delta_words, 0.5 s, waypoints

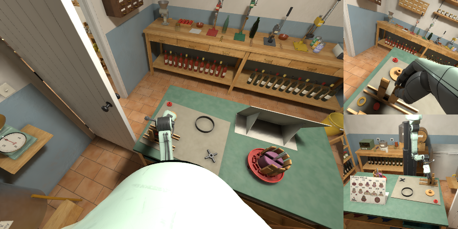R -53 755 486, -23 97 11, 43 0 90, 3, tips 19 43 148, 31 65 150, 9 66 150, -13 49 71. Base. Camera 895, 0 80 59, 100 0 0

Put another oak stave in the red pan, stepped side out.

R up 32 close 3t503525491i497487495m499488495r500503497 B500500500
